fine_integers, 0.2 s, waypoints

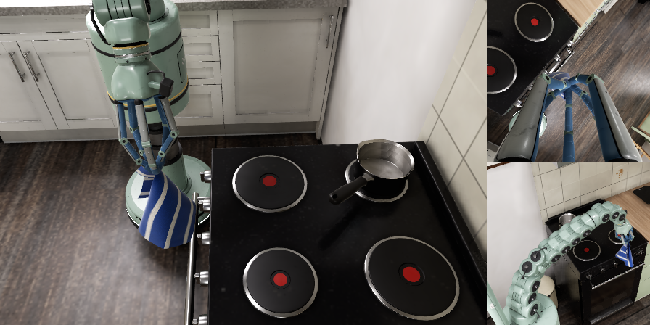R 160 -704 1151, 7 -38 -92, -97 17 -15, 0, tips 0 -1 191, 6 -2 193, 2 3 194, -4 6 189, -7 -2 191. Camera 312 -1219 1698, 2 69 -73, 100 -4 -1
15961,-70431,115103,18393,-22461,5181,0,0,-89,19088,611,-199,19319,217,299,19367,-409,563,18910,-707,-230,19096

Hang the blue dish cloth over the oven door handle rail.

15952,-70431,115105,18392,-22459,5177,8315,0,4154,16233,-5218,1679,14674,-3373,-4625,14682,2608,-3660,15390,4612,1444,15127
